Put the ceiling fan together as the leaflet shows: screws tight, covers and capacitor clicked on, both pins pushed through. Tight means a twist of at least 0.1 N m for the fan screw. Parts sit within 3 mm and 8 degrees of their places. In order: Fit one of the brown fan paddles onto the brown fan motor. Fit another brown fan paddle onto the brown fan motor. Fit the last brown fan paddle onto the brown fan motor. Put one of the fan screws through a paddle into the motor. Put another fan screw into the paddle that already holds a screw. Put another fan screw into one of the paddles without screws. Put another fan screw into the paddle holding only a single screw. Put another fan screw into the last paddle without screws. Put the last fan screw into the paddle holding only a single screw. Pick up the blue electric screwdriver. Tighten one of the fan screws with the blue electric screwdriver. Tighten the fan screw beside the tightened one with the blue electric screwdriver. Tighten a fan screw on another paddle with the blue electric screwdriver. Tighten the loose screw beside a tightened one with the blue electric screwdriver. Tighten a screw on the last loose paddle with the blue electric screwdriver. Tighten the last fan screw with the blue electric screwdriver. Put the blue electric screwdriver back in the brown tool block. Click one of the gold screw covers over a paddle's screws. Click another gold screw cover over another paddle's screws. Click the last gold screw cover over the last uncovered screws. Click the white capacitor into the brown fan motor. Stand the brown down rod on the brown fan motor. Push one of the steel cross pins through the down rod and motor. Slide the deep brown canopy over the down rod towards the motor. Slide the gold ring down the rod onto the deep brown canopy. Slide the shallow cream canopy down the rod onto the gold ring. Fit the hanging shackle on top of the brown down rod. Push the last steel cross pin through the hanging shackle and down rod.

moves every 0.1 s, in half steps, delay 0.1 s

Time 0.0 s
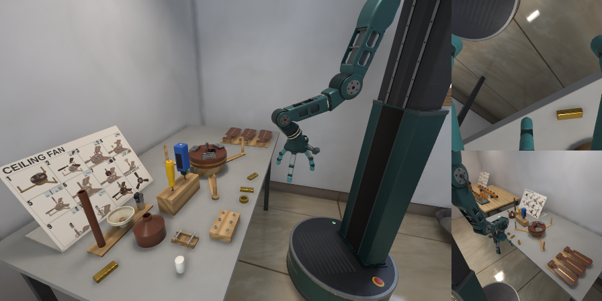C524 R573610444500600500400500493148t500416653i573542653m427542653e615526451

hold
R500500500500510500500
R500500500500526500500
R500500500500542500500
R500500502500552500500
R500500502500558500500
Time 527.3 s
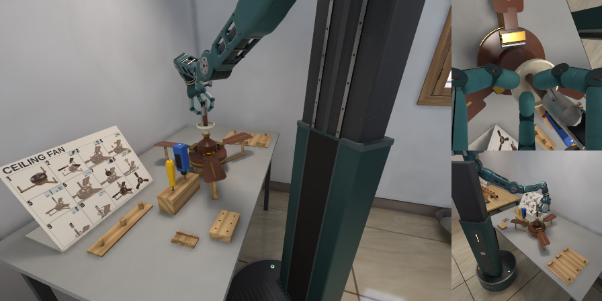C524 R478558495538591486511480403018t500483637i515509636m485509636e495503431

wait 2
R500500494
R499500490
R497500490
R496500494
hold
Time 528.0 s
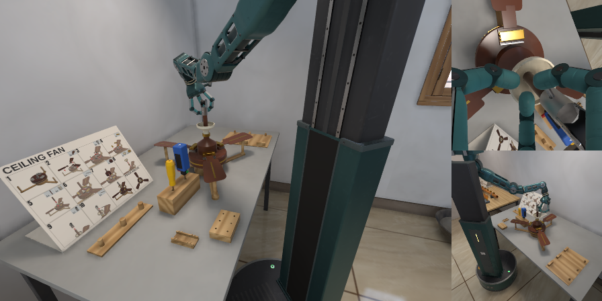C524 R477558494538592486511480403018t500483637i515509636m485509636e495505430

hold
hold
R500500498498500500500
hold
hold
hold
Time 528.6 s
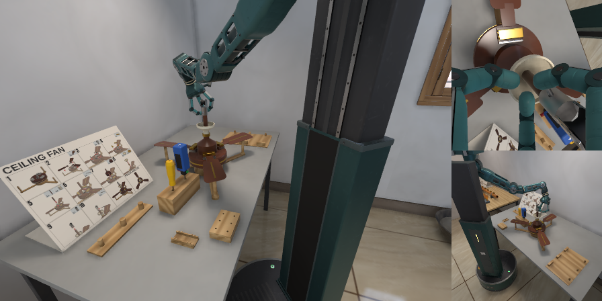C524 R477559493538591485511479403018t500483637i515509636m485509636e495505430

hold
R502500504
R503500510
R505500514
R505498514
R503498508
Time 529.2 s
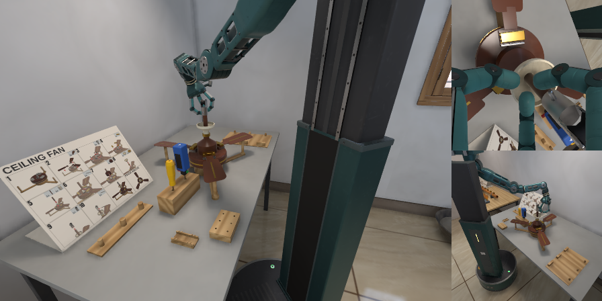C524 R478559496538591485511479403018t500483637i515509636m485509636e495502432

hold
hold
R498494502
R498490504
R498492504
hold
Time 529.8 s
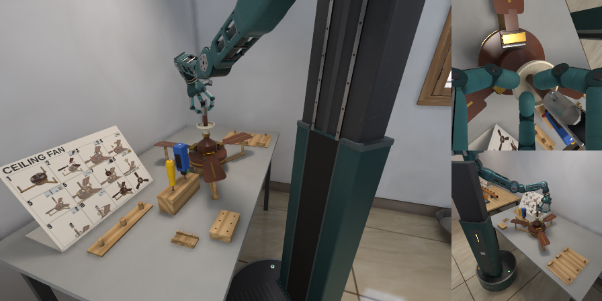C524 R478557496538591485511479403018t500483637i515509636m485509636e495501433

hold
R494482506t500495499i505503500m495503500
R489462513502500502500t500489500i510506500m491505500
R494442524503500508500t500485502i514508503m486508503
R506434527505502516500t500485507i515509510m485509510
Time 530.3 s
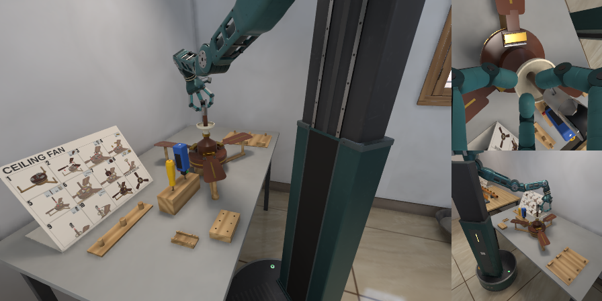C524 R476552498537592486511480403032t500475637i521512636m479512636e494497435

R518430521508504523500t500485514i516509516m487507514
R529438510508502523500t500484512i515509512m484509512
R530460502507498517500t500484508i515509507m484509507
R522482500505496510500t500482503i515509502m483510503
R510498499t500481501i516509501m484509501
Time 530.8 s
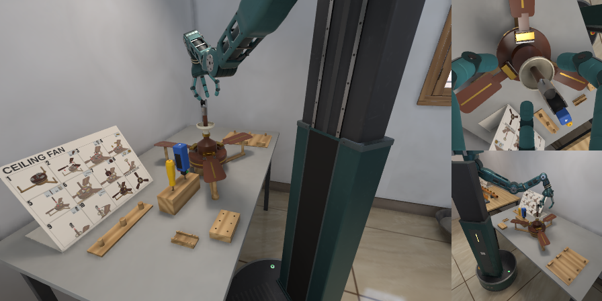C524 R481538502521598492514489402086t500450652i545526653m455526652e501504435

R502502500500500502500t500480500i516509500m484509500
Rt500482500i516509499m484509499
Rt500484500i516509499m484509499
R502498500t500488499
hold
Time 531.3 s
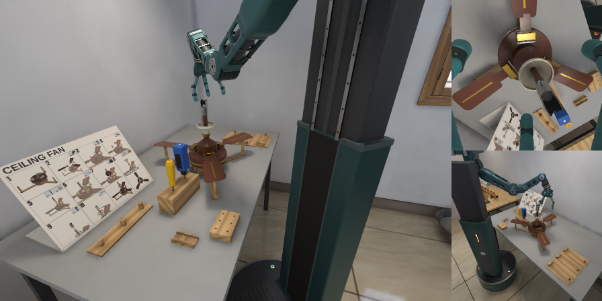C524 R482538502519598492514490402144t500420653i570540653m430540652e502504435

Rt500497500
hold
hold
R484500505
R469498510
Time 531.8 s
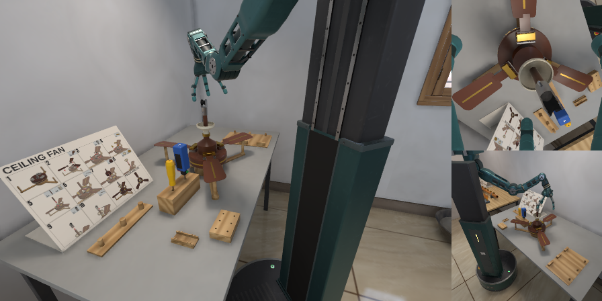C524 R482538503519598492514490402148t500415653i573542652m427542652e502503435

R465498511
R471500508
R482502505
R494500502
hold
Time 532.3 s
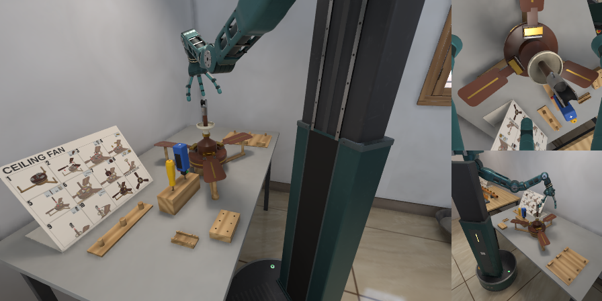C524 R475538505519598492514489402148t500415653i573542652m427542652e498498437

hold
hold
hold
hold
hold
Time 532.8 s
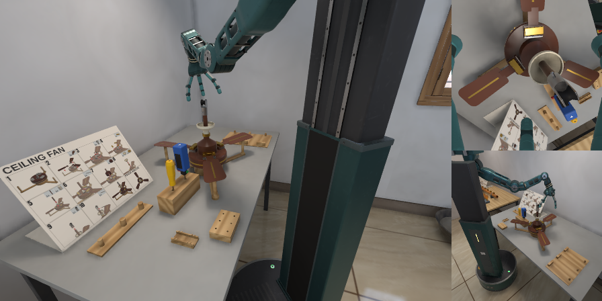C524 R475538505519598492514490402148t500415653i573542652m427542652e498499437

hold
hold
hold
hold
hold
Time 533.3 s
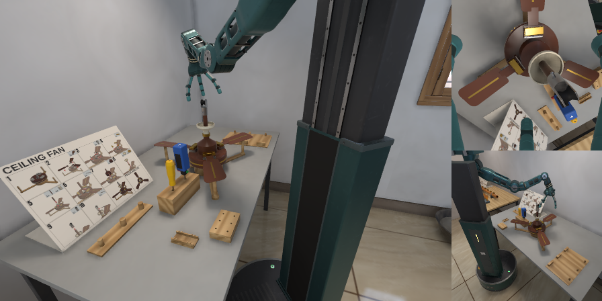C524 R475538505519598492514490402148t500415653i573542652m427542652e498499437

hold
hold
hold
hold
hold
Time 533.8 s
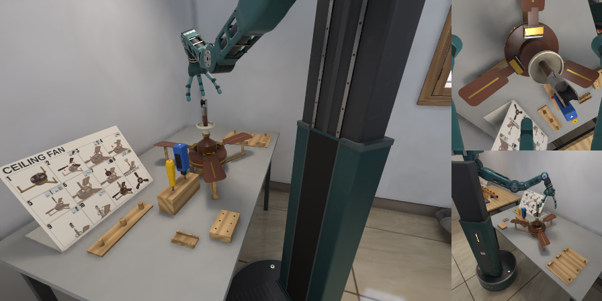C524 R475538505519598492514490402148t500415653i573542652m427542652e498499437

done
